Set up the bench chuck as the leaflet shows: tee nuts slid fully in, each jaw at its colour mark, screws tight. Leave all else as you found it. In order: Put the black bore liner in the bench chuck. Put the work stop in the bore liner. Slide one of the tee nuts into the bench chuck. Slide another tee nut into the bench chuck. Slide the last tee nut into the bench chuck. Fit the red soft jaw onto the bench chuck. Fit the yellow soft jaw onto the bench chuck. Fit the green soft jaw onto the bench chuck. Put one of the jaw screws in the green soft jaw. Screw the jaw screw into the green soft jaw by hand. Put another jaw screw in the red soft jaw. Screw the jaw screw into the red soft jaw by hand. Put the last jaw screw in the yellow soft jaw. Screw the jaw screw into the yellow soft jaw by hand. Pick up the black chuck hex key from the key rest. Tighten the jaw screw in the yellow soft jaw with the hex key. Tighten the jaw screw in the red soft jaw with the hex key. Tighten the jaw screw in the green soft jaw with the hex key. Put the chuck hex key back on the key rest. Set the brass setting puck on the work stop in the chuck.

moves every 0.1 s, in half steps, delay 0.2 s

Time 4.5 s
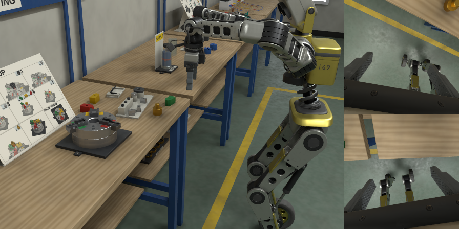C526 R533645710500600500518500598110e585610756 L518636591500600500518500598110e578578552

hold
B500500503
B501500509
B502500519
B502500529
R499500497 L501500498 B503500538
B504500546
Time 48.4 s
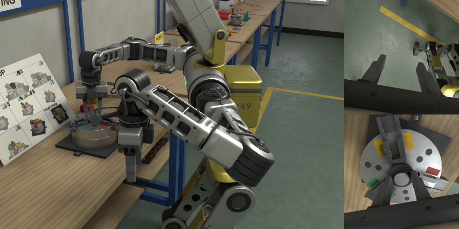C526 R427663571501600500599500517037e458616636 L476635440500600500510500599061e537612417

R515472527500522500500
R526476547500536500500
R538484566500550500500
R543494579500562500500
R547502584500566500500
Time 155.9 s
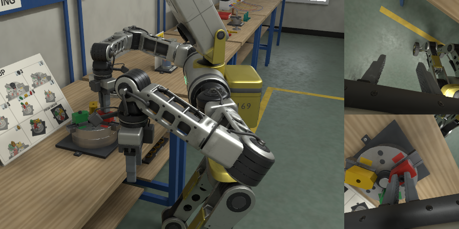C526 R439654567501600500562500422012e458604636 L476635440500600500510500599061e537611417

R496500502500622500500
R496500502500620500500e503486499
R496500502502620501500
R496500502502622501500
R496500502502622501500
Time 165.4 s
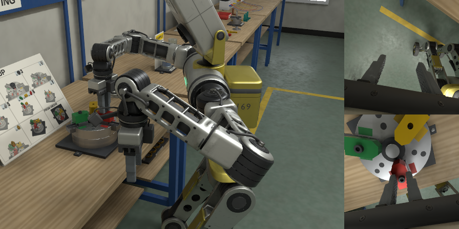C526 R438654567500600500540500592019e458608636 L476635440500600500510500599061e537612417

R500500500500378500500e500500500
R500500500500378500500
R500500500500388500481
R500500500500430500500
R499500502502474501500
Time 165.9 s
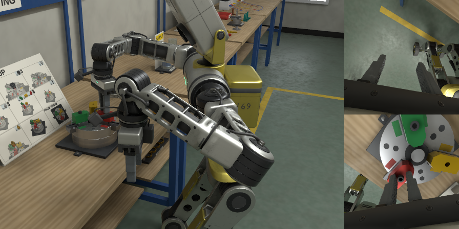C526 R439654567500600500435500576019e458610636 L476635440500600500510500599061e537611417

hold
R499500502500508500500
R499500502500550500500
R499500502500596500500
R499500502503618499500
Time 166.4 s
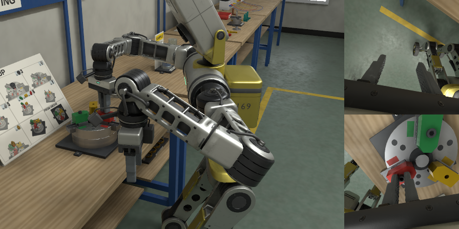C526 R439654567500600499424501565012e457611636 L476635440500600500510500599061e537611417

R497500501500622500500
R497500501500622500500e502488501
R499500502500622500500
R499500502500622500500
R497500501501622503500
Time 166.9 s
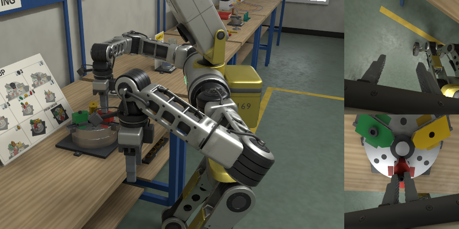C526 R439654567501600500522500598012e458609636 L476635440500600500510500599061e537611417

R497500501502622501500
R497500501500622500500e503484502
R497500501499622502500
R497500501501622503500
R497500501501622503500
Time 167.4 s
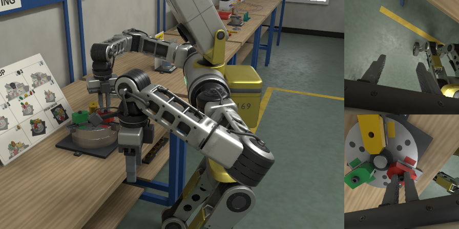C526 R439654567501600500597499523012e458607636 L476635440500600500510500599061e537611417

R497500501501622503500
R497500501502622501500
R497500501500622500500
R497500501499622502500e505482503
R497500501501622503500
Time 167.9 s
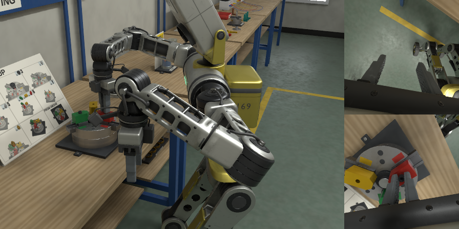C526 R439654567501600500563500423012e458604636 L476635440500600500510500599061e537612417

R497500501502624501500
R497500501500624500500
R497500501500622500500
R497500501500622500500
R497500501502622501500
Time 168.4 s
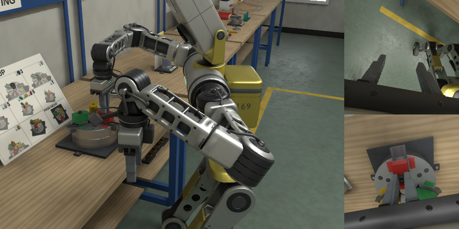C526 R439654567500600500457500410012e459601636 L476635440500600500510500599061e537612417

R497500501502614501500
R497500501499572502500
R497500501499528502500
hold
hold
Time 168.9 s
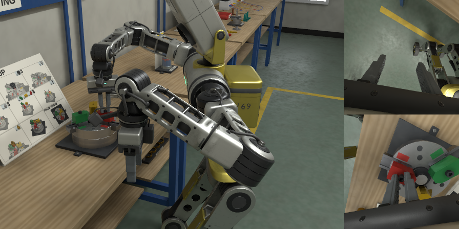C526 R439655567501600500403501475012e459599636 L476635440500600500510500599061e537612417

R497500501502500501515
R497500501502500501507
R499500502
hold
R500500500499492502500
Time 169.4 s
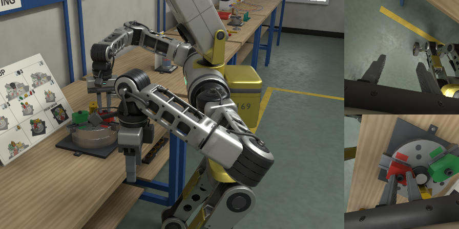C526 R438655567500600501403501476019e459599635 L476635440500600500510500599061e537612417

R500500500499454502500e502498501
R500500500500412500500
R500500500501392498500
R500500500500390500500
R500500500500390500500
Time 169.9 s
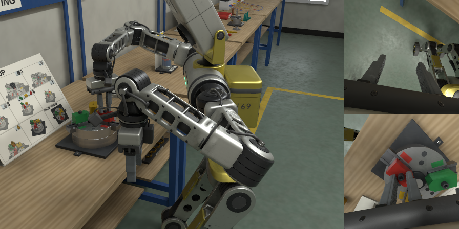C526 R438654567500600500422500437019e459599636 L476635440500600500510500599061e537612417

R500500500500388500500
R498500499500388500500
R500500500500390500500e501502503
R500500500500390500500
R500500500500388500500
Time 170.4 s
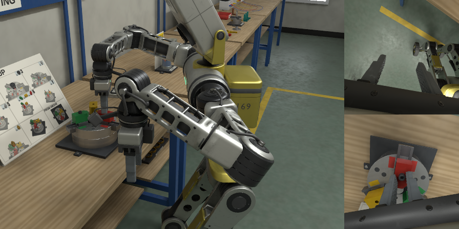C526 R438654567500600500514500401019e459603636 L476635440500600500510500599061e537612417

R500502500500388500500
R500502500500390500500
R500500500500390500500
R500500500500388500500
R500500500500388500500
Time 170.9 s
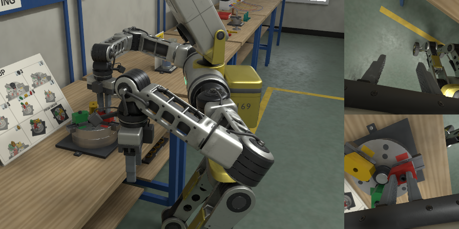C526 R438655567500600500592500461019e458605636 L476635440500600500510500599061e537612417

R500500500500390500500e501502503
R500500500500390500500
R500498500500388500500
R500500500500388500500
R500500500500390500500
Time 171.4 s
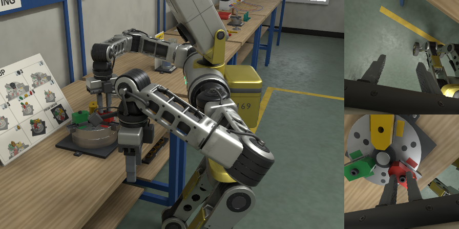C526 R438655567500600500581500559019e458607636 L476635440500600500510500599061e537611417

R500502500500390500500
R500500500500388500500
R500500500500388500500
R500500500500396500481e500500500
R500500500500434500500
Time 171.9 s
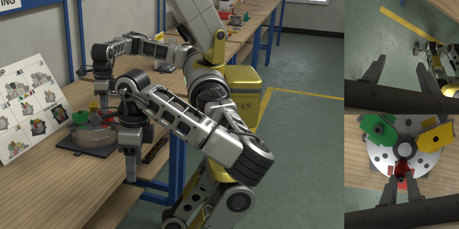C526 R438654567500600500490500600019e458610636 L476635440500600500510500599061e537611417

hold
hold
R499500502502508501500
R499500502502546501500
R499500502502588501500
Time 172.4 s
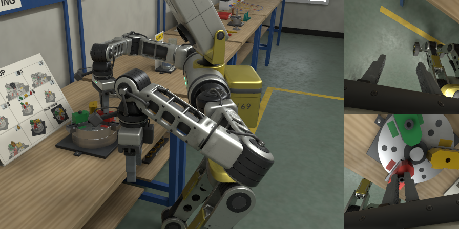C526 R439655567501600499453501588012e458610636 L476635440500600500510500599061e537612417

R499500502500608500500
R499500502500612500500
R500500500500612500500
R500500500500612500500e501486498
R500500500500610500500
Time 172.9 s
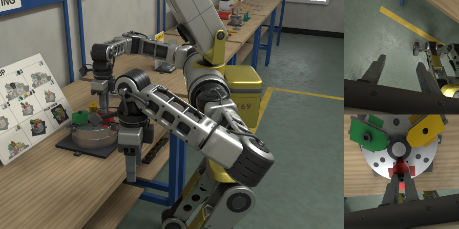C526 R438655567500600500534500594012e458609636 L476635440500600500510500599061e537612417

R498500499500610500500
R498500499500612500500
R498500499500612500500
R498500499501612503500
R498500499501612503500e504486505
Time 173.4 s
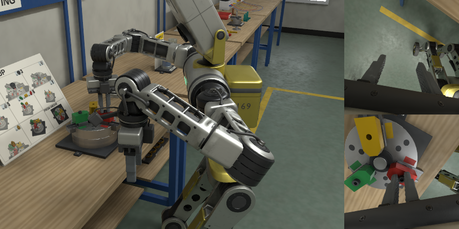C526 R439655567501600500598499518012e458607636 L476635440500600500510500599061e537611417

R497500501499610502500
R497500501500610500500
R496500499500612500500
R494500501502612501500
R496500502502612501500
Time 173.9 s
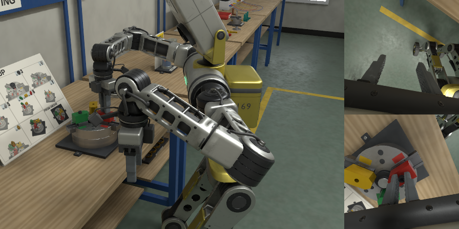C526 R439655567501600500567499425012e458605636 L476635440500600500510500599061e537612417

R496500502502612501500e503484499
R496500502501612503500
R496500502502612501500
R495500504502612501500
R495498504502612501500
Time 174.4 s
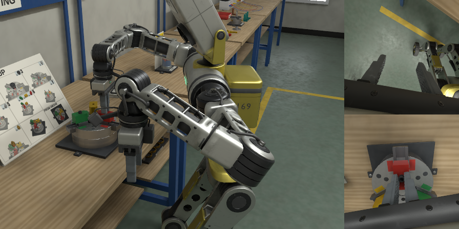C526 R439655566500600500470500405012e459602636 L476635440500600500510500599061e537611417

R496498502502612501500e504482501
R499498502500604500500
R497498501500566500500
R497498501500526500500
hold
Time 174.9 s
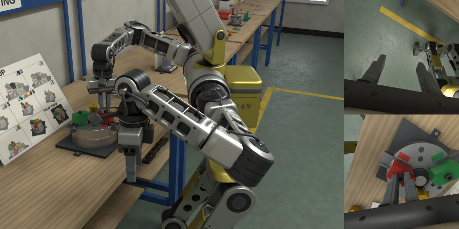C526 R439655567500600500404500471012e460598636 L476635440500600500510500599061e537612417

hold
R498498499499500502516
hold
R500500500
hold
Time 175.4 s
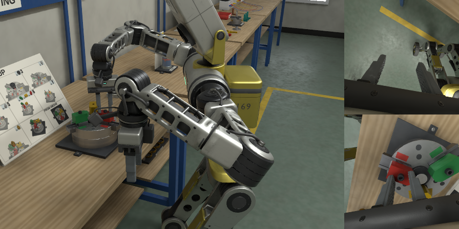C526 R438654567500600500403500476028e460598636 L476635440500600500510500599061e537612417

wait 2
R500488507500494500500
R502474518500486500505
R507472543500468500500
R511480570500448500500
R514490591500434500500
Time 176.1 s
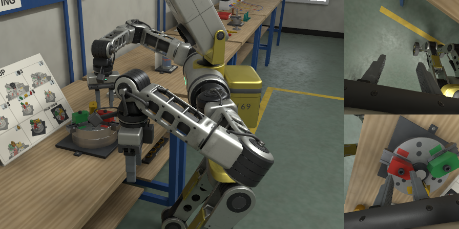C526 R439651570500600500405500468033e461597637 L476635440500600500510500599061e537612417

R516498602502426501500
R516506605502424501500
R517512603501422498500
R516522602501422498500
R516530602500424500500e580526553
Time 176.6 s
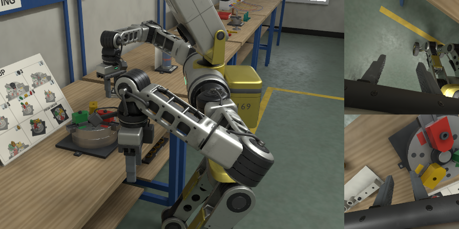C526 R443650595499600500443499418033e475602657 L476635440500600500510500599061e537612417

R516534602502424501500
R515536599502424501500
R515538599501424498500
R514540601501426498500
R514538601500426500500
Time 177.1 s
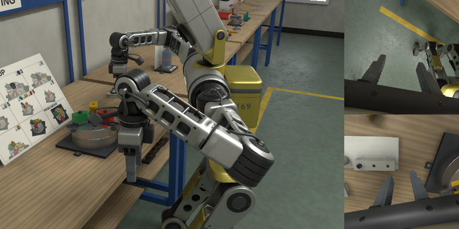C526 R447659622500600500510500400033e497610671 L476635440500600500510500599061e537612417

R515536597500428500500
R513530581502438501500
R509524562502452501500
R505512532500474500500
R502504511
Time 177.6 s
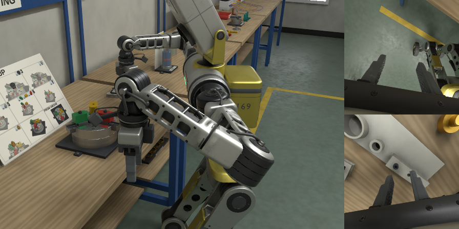C526 R451668647500600500566500425033e516615676 L476635440500600500510500599061e537612417

R500500500
hold
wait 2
R498508499500498500490
R499516497
R499524497
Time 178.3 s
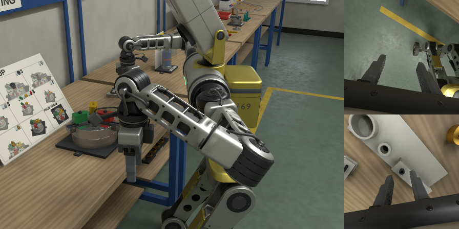C526 R451669650500600500571500430033e519616676 L476635440500600500510500599061e537612417

R500528500
R500528500
R500522500502500501500
R500512500
hold
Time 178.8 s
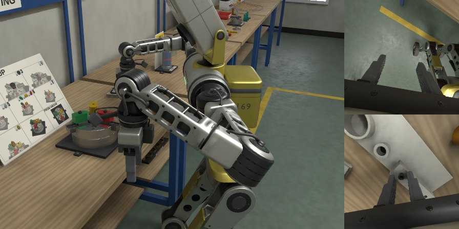C526 R451676649500600500572500430023e518616676 L476635440500600500510500599061e537612417

hold
R500500500500500500477
hold
hold
hold
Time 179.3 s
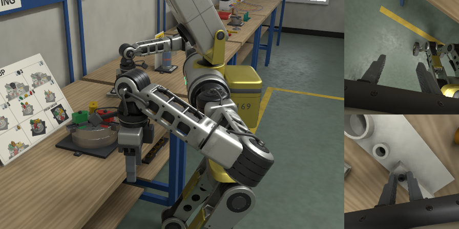C526 R451677649500600500572501430012e518616676 L476635440500600500510500599061e537612417

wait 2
R500486500
R498470499
R499452497500498500500
R497442493500492500500
R492442483500478500500
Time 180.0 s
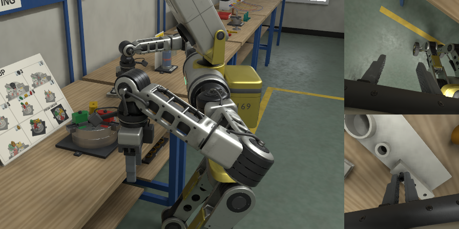C526 R451672649500600500572501430011e518616676 L476635440500600500510500599061e537612417

R488450471498460499500
R483462457498444499500
R478470447500432500500
R476474443500426500500e446484488
R476474443500424500500e448478484
